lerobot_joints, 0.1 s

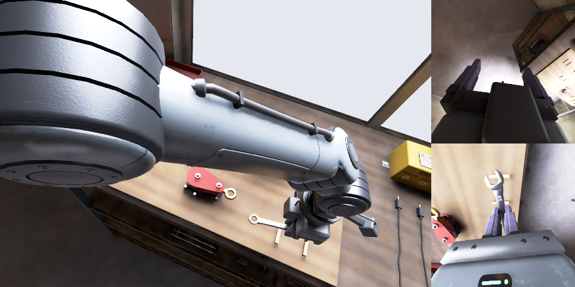R joints 10 115 -85 67 -22 47 1, 56 -854 108, 0 0 -100, -96 27 0, 13. L joints 129 -3 -115 66 -84 46 153, 527 -7 350, 0 0 -100, 0 -100 0, 94. Torso joints 547. Camera -86 -631 632, 57 -10 -82, -5 -99 9
{"right_j1.pos": 10.4, "right_j2.pos": 115.4, "right_j3.pos": -85.1, "right_j4.pos": 66.6, "right_j5.pos": -22.3, "right_j6.pos": 46.9, "right_j7.pos": 1.0, "right_grip.pos": 14, "left_j1.pos": 129.1, "left_j2.pos": -3.3, "left_j3.pos": -115.1, "left_j4.pos": 66.1, "left_j5.pos": -83.6, "left_j6.pos": 46.2, "left_j7.pos": 153.1, "left_grip.pos": 100, "t1.pos": 546.9}

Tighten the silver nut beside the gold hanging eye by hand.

{"right_j1.pos": 11.1, "right_j2.pos": 112.0, "right_j3.pos": -85.5, "right_j4.pos": 59.6, "right_j5.pos": -24.3, "right_j6.pos": 49.7, "right_j7.pos": 5.1, "right_grip.pos": 0, "left_j1.pos": 129.1, "left_j2.pos": -3.3, "left_j3.pos": -115.1, "left_j4.pos": 66.1, "left_j5.pos": -83.6, "left_j6.pos": 46.2, "left_j7.pos": 153.1, "left_grip.pos": 100, "t1.pos": 546.9}
